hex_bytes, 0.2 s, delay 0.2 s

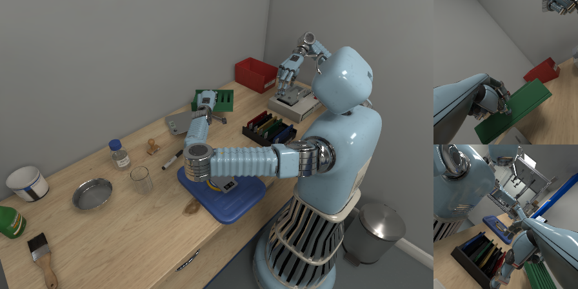R 323 621 1042, -9 99 -11, -59 -14 -80, 108, tips 16 23 127, 26 156 127, 7 155 127, -9 63 71, -21 60 63. L -38 692 1022, 5 87 49, -8 49 -87, 4, tips 16 -78 126, 25 -99 128, 6 -98 128, -10 -64 58, -22 -62 51. Camera 1736, -2 69 73, 100 2 0

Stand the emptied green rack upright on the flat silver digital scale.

8008008008008008000008008008008008008008008008008008008008008008007428567DF80877671CFFF800800800800800800800800800800800800800800800
